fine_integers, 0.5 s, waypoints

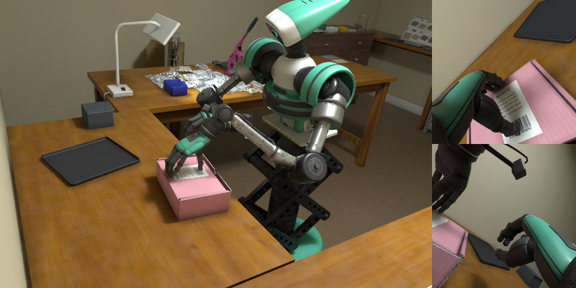R 504 27 942, 81 -17 -56, 57 -3 82, 12, tips 15 33 124, 23 61 126, 6 60 125, -10 40 66, -21 39 60. L 588 187 909, 4 -1 -100, -100 9 -4, 90, tips 15 7 124, 21 -98 125, 4 -98 125, -12 -99 122, -27 -96 107. Base. Camera 1005 1116 1525, -44 -78 -46, -89 45 8
50390,2747,94176,16934,14990,7162,1229,1530,3309,12438,2329,6065,12565,609,6012,12546,-1008,4003,6589,-2106,3927,5955,58784,18698,90935,-21042,22930,-536,8975,1513,660,12386,2139,-9806,12541,434,-9825,12529,-1238,-9890,12183,-2689,-9552,10668,0,0,0

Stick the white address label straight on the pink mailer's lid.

50389,2725,94203,16931,14983,7245,1301,1501,3241,12432,2326,6060,12566,607,6006,12548,-1014,4088,6514,-2146,3916,5903,58612,18548,90127,-20956,23014,-447,8913,1521,564,12425,2132,-9821,12545,439,-9872,12525,-1232,-9936,12176,-2736,-9878,10482,0,1,1
